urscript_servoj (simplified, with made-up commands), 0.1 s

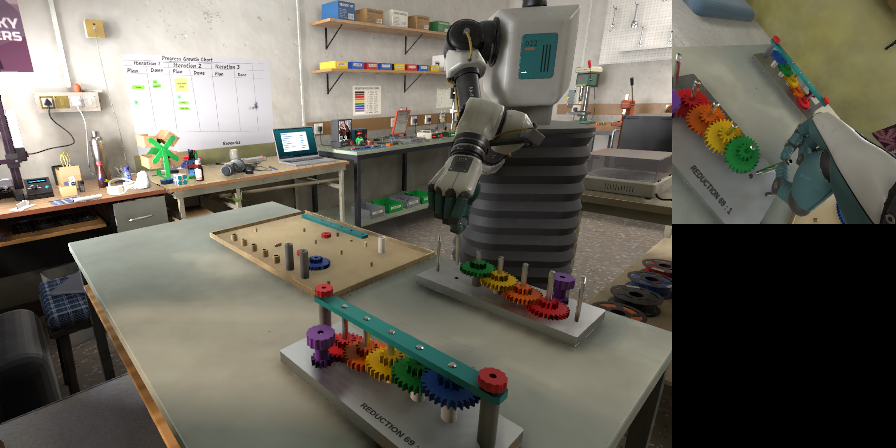R joints 25 -6 89 -23 -76 21, 568 -247 926, 4 -7 -100, 91 -40 6, 0, tips 18 35 106, 19 53 108, 7 45 64, -10 42 57, -22 41 52. Torso joints 405. Base. Camera 1265 -348 1160, -94 -16 -30, -16 99 -3
servoj([0.4312, -0.0987, 1.5492, -0.4067, -1.3300, 0.3739])
rq_move(255)
set_thumb([0.018, 0.035, 0.106])
set_index([0.019, 0.053, 0.108])
set_middle([0.007, 0.045, 0.064])
set_ring([-0.010, 0.042, 0.057])
set_little([-0.022, 0.041, 0.052])
set_torso([0.405])
set_base([0.000, 0.000, 0.0000])

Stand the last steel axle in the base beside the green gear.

servoj([0.4132, -0.1000, 1.5269, -0.4179, -1.2832, 0.3891])
set_thumb([0.018, 0.039, 0.105])
set_index([0.020, 0.049, 0.105])
set_middle([0.007, 0.044, 0.064])
set_little([-0.021, 0.041, 0.053])
set_base([0.000, 0.000, 0.0001])
